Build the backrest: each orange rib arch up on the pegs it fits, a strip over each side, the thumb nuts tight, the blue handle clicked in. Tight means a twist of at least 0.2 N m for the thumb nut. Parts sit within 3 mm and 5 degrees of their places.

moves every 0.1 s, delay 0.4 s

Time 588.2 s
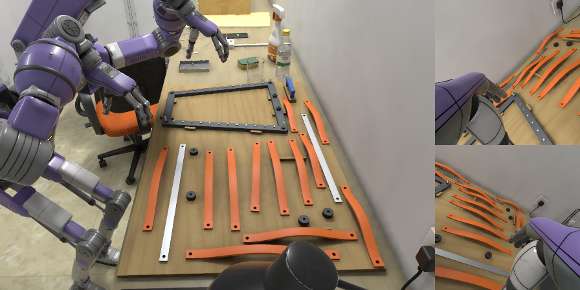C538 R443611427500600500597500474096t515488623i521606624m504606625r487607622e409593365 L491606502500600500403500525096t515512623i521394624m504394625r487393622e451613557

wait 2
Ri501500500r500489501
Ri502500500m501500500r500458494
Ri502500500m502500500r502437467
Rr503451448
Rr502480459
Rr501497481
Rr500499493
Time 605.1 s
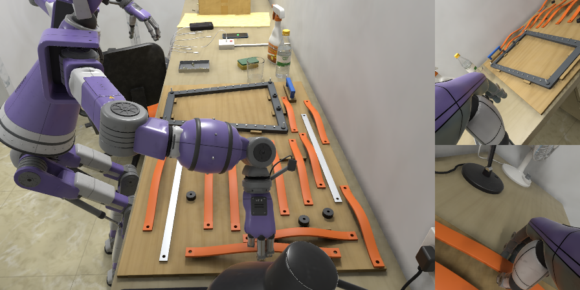C538 R524663365500600500497500400019t515530624i524564625m506565625r490536562e451597390 L420624603500600500404500529096t515512623i521394624m504394625r487393622e324574600

R507500557500485500500
R507500557500484500500e512498507
R508500557500484500500
R508499558500484500500
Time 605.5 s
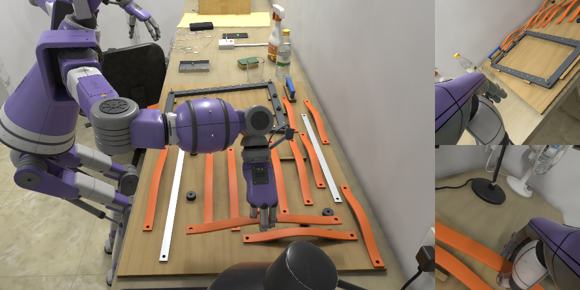C538 R526650377501600500507500400019t515530624i524564625m506565625r490536562e449595389 L419624603500600500404500529096t515512623i521394624m504394625r487393622e324574600

R507501558500485501500
R507500558501485501500
R507500558501484500500
R508500558500484500500e521499520
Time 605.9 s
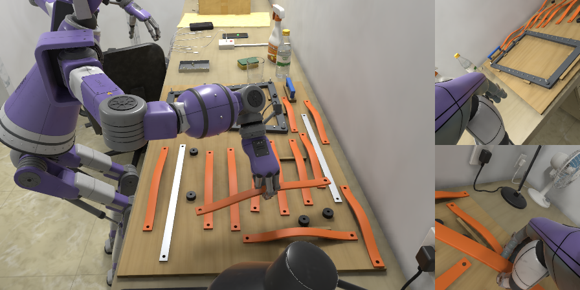C538 R529650400501600499529499404019t515530624i524564625m506565625r490536562e453594391 L419624603500600500404500529096t515512623i521394624m504394625r487393622e324574600

R507500557500484500500e523498524
R508499557500485500500e522500525
R507500556501485500500e521501526
R507501558501484500500e520501527
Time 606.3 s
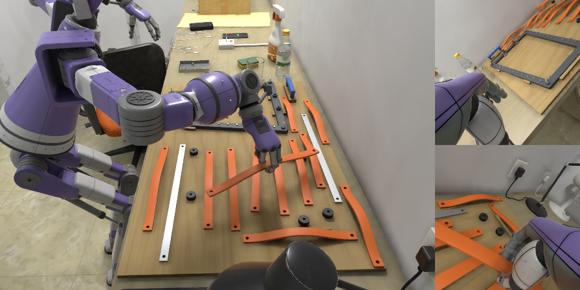C538 R532650421501600499547499412019t515530624i524564625m506565625r490536562e461595398 L420624603500600500404500529096t515512623i521394624m504394625r487393622e324574600

R507499557500484500500e520500530
R507499556500485500500e519500532
R507500556500485500500e518501534
R508500556501485500500e516500534
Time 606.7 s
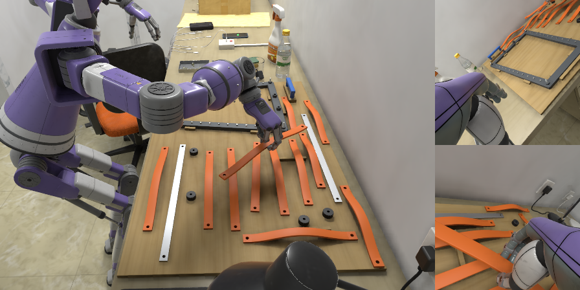C538 R536650447501600499567499426019t515530624i524564625m506565625r490536562e471595408 L419624603500600500404500529096t515512623i521394624m504394625r487393622e324574600

R507500557500484500500
R507499558500484499500
R507500558500484499500
R507500557501485499500e509500540
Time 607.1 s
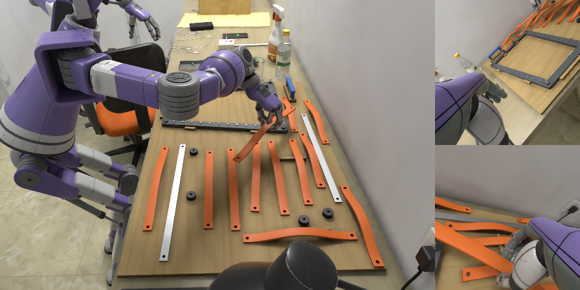C538 R539650471501600499582499443019t515530624i524564625m506565625r490536562e479595421 L420624603500600500404500529096t515512623i521394624m504394625r487393622e324574600

R507500556501485500500e507499541
R507499557501484500500e505500542
R507500556500484499500e502502542
R508500557500484499500e499502544
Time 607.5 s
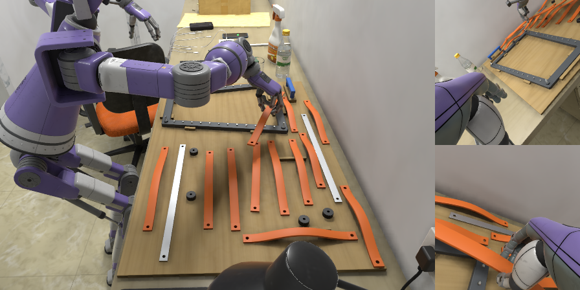C538 R543650494501600499593499463019t515530624i524564625m506565625r490536562e485596437 L419624603500600500404500529096t515512623i521394624m504394625r487393622e324574600

R507507552500486499500e497505544
R506515545501488500500
R503524528501492500500
R502528511
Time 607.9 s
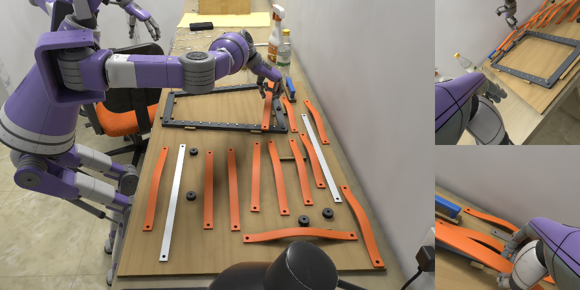C538 R546650518501600499599499484019t515530624i524564625m506565625r490536562e487596454 L420624603500600500404500529096t515512623i521394624m504394625r487393622e324574600

R501521500
hold
hold
R500500500
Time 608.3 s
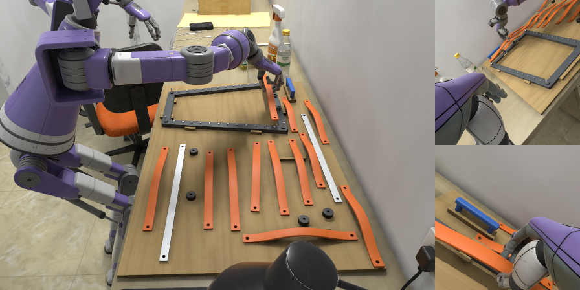C538 R548655536500600499600500501019t515530624i524564625m506565625r490536562e485600471 L419624604500600500404500529096t515512623i521394624m504394625r487393622e324574600

R500501500
R500503499
R500505499500501500500
R500505499
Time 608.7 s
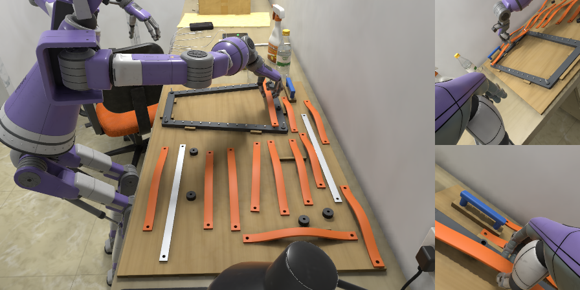C538 R549660536501600500600499502019t515530624i524564625m506565625r490536562e485603471 L419624603500600500404500529096t515512623i521394624m504394625r487393622e324574600

R500504500
R500504500
R500504500
R500503500
